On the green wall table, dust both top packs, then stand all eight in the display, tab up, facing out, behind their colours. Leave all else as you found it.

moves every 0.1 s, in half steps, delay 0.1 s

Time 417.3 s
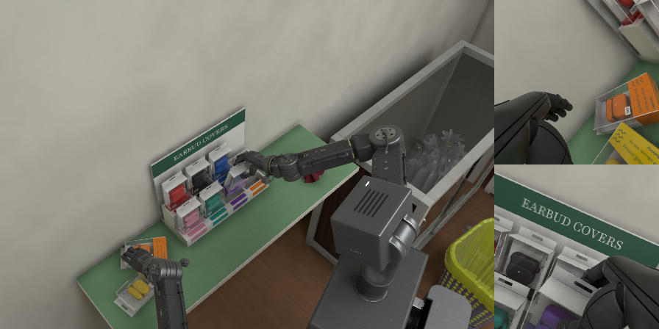C549 R504790493448586505443461572026t513518605i518557605m504557605r490557602l477558592e612736475 L433809412478597505566519428080t513520598i518402599m503401600r490401597l476404580e480772319

L489528497491472467500
L494538497492478474500
L497536497495484483500
L499524496
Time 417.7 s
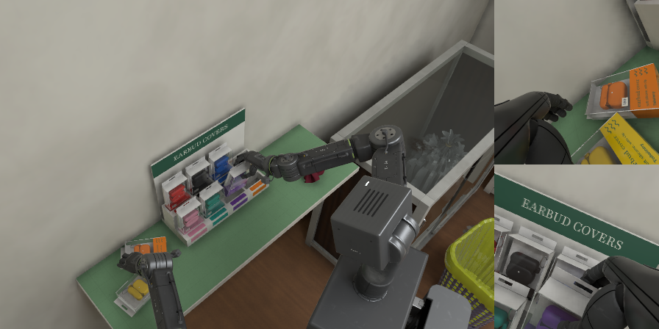C549 R504790493448586505443461572026t512518604i518556605m504557605r490557602l477558592e612736475 L431815411496600498579502438080t513520598i518402599m503401600r490401597l476404580e480771327

hold
hold
hold
R491510503494494497500t500521494i500490497m500495498 L502530496
R483522505489488494500t499518496i500491498m500496499r500498499 L500560494
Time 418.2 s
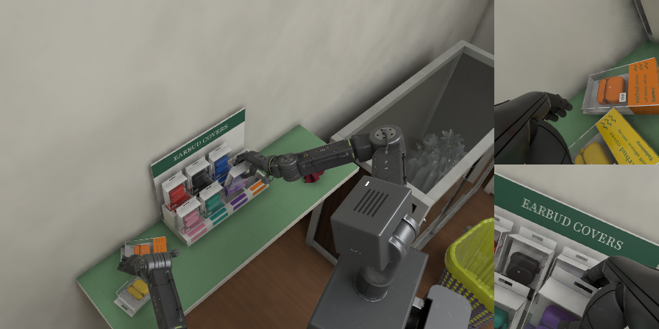C549 R504790493448586505443461572026t512518604i518556605m504557605r490557602l477558592e612736475 L431817411498600497580500441080t513520598i518402599m503401600r490401597l476404580e481771329

R482526504490488496500t499516496i500492498l500499500 L502574493501502501500
R489524500t499515496i500493498m500497499 L500564494
R499520499t499514497i500494498r500499500 L503548494
R506516494t499513497 L503534494t500497501i500504502m500503502r500502501l500503502
